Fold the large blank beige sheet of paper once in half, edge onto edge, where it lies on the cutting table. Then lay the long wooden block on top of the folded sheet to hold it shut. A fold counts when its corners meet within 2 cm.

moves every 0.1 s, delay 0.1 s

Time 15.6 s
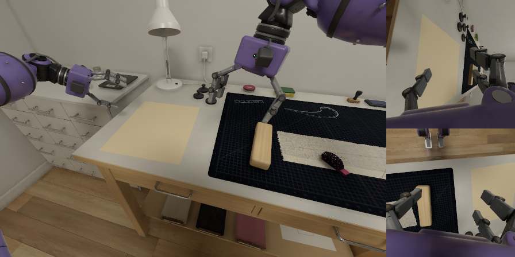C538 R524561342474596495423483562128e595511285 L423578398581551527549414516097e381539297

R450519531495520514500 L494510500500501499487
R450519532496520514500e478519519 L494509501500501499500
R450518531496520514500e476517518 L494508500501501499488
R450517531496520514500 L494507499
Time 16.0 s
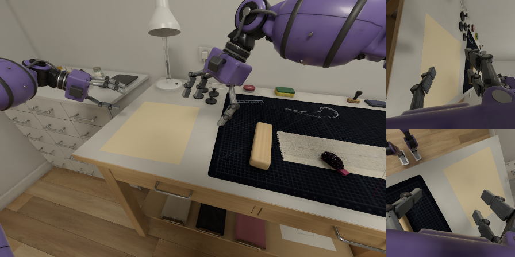C538 R502570355455589498449476583128e584519294 L421582398582550527548413515077e382542298

R450519531496520514500 L494509499500500499488
R450518532496520514500 L494508500500500499500
R451519532496520513500 L495509500500501499488
R451518531496520513500 L495509500500501499500
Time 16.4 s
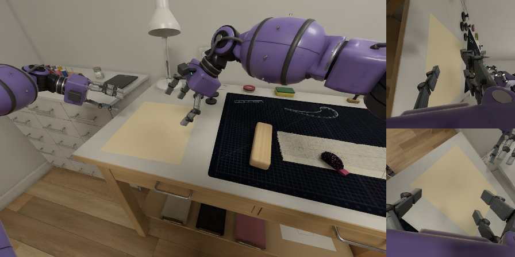C538 R481578369439579507480476595128e571529301 L418585397583549527546413515057e382544299

R451518531496520514500 L496511499
R454520528496518512500 L497512499
R458521525497515510500e465519506 L497513500500500499500
R464524519499510507500 L498514500
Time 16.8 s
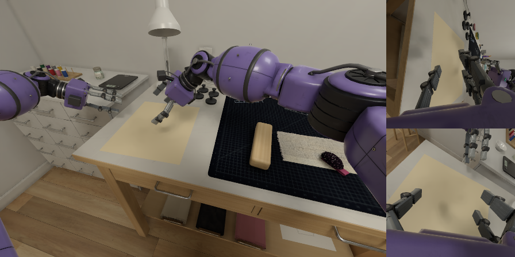C538 R461586382429568519510483598128e556539305 L417590397584548526546412514050e384548300

R469527513500506504500 L499515500
R474529508 L500516500
R477527506 L501515500
R486517504501501500500 L500510500
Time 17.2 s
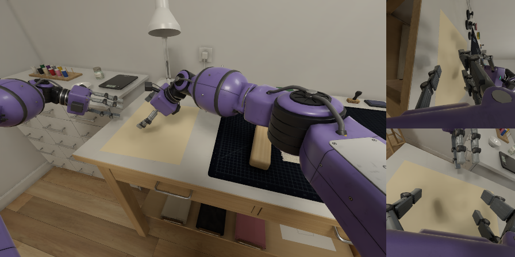C538 R448598387427564523518485597128e541549305 L416597397584547526545412514050e385552301

hold
hold
R501500499
hold
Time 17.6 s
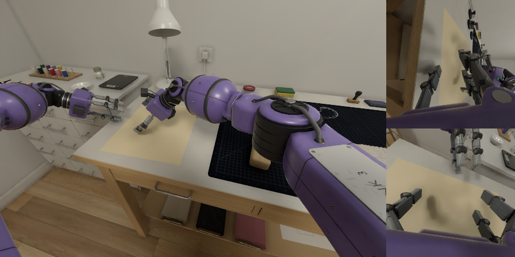C538 R445601388427564524519485597128e540549305 L416599397584547526545412514050e385552302

R500502501
R500506501 L503504500
R500512501 L505507500
R500515501 L504506501
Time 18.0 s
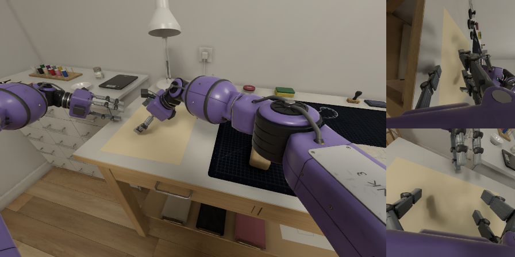C538 R446603388428564525519484597128e539551305 L417600397584547526545412514050e385553302

R499513501
R500507501
R500502500
hold
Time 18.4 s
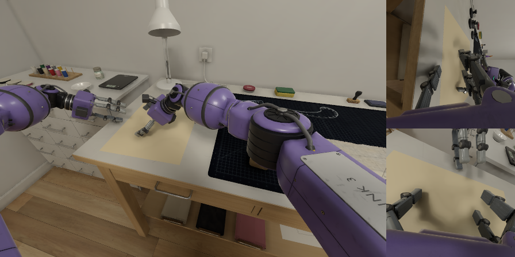C538 R445607388427564524519485597128e538554305 L418601398584547526545412514050e386553302

R500501500501500500491
hold
hold
hold
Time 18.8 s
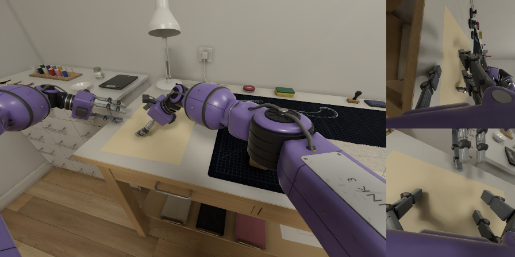C538 R445607388427564525519485597128e538554305 L418601398584547526545412514050e385553302

hold
hold
R498504500
hold
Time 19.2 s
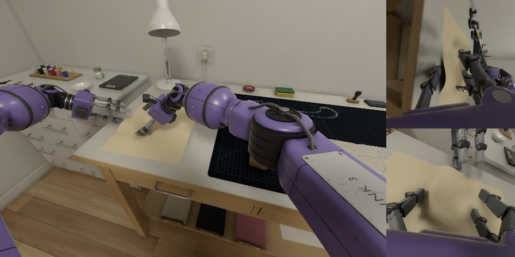C538 R446606388427564525519484597120e538553305 L418601398584547526545412514050e385553302

hold
R498504500500499500500
hold
L499501501
hold
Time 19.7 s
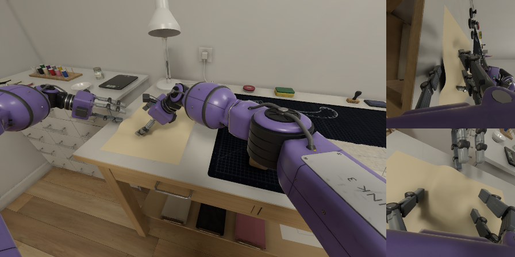C538 R446606388427564525519484597120e538553305 L417601398584547526545412514050e385553302

hold
R500503499
R501503499500500500490
hold
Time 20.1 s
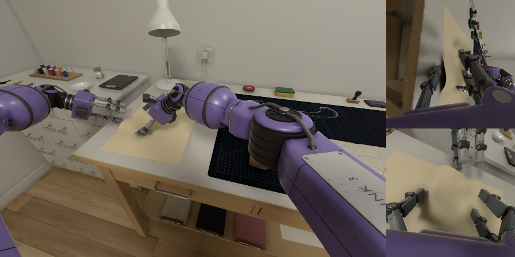C538 R446606388427564525519484597120e539553305 L417601398584547526545412514050e386553302

R501503499500499500490
hold
hold
hold
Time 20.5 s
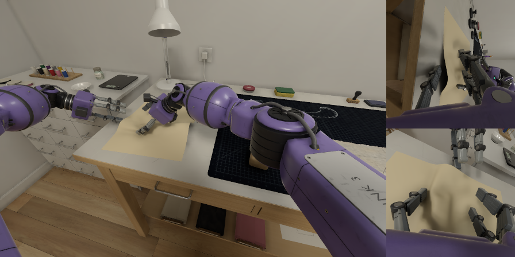C538 R446606388427564525519483597111e539553305 L417601398584547526545412514050e386553302

hold
hold
hold
hold
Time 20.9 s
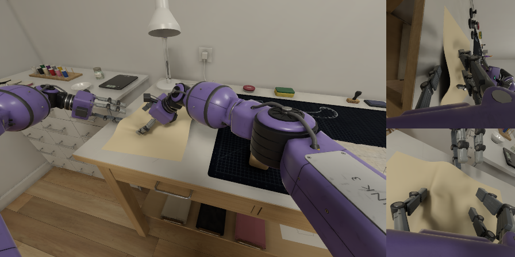C538 R447606388427564525519483597111e539553305 L417601398584547526545412514050e386553302

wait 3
L504501499
L509502498
L511502497
L511501497
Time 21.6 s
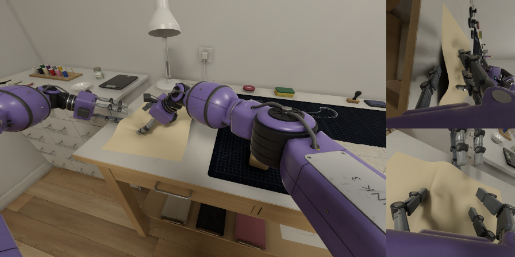C538 R447606389427564525519483597111e539553305 L421601397584547526545412514050e384553300

L510501497
R499504498 L509501498
R500496497 L505501500
R503485497500499499490 L502501500
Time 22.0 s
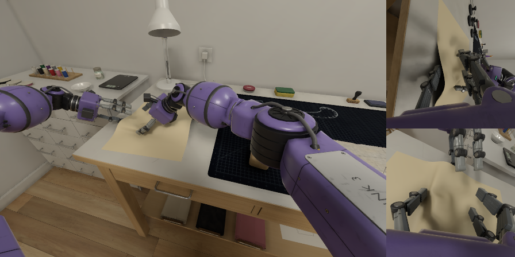C538 R447605388427564525518484597110e540553305 L424601396584547526545412514050e382551298

R508474497501499500490 L501500500
R513471497500499500467
R514473496499500500500
R514475497496502501460
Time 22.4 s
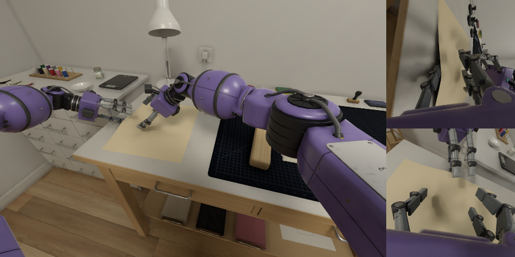C538 R451594386427564525518483597102e548545306 L425601396584547526545412514050e382551298

R516483497489508504460
R517490498481514506462
R519499499471521509500
R521504500464526512486
